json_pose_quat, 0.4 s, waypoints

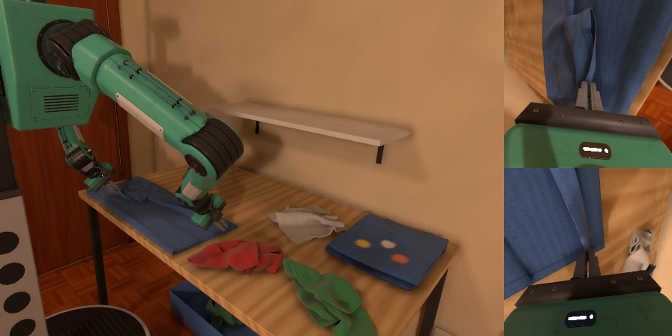R 442 -329 26, 62 -1 -79, 79 1 62, 4. L 307 177 35, 61 0 -79, -79 1 -61, 4. Base. Camera -249 -1100 584, 69 65 -32, 69 -72 4
{"right": {"position": [0.442, -0.329, 0.026], "rotation": [0.236, 0.667, 0.669, 0.227], "gripper": 0.004}, "left": {"position": [0.307, 0.177, 0.035], "rotation": [0.231, -0.668, 0.671, -0.226], "gripper": 0.004}, "base": [0.000, 0.000, 0.000]}

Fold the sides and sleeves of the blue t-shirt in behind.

{"right": {"position": [0.443, -0.329, 0.027], "rotation": [0.232, 0.669, 0.670, 0.225], "gripper": 0.003}, "left": {"position": [0.313, 0.177, 0.041], "rotation": [0.225, -0.670, 0.672, -0.223], "gripper": 0.003}}
